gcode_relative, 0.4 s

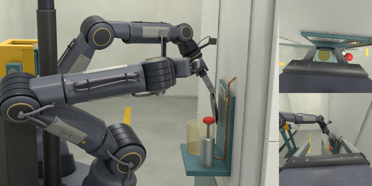R 224 -246 1300, 87 49 -7, 49 -86 12, 110. L 593 -98 1146, 36 -36 -86, -71 -71 0, 64. Camera -739 -1077 1542, 68 69 -25, 71 -70 1

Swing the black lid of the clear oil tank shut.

T2 G91 G1 X2.7 Y-2.9 Z-4.7
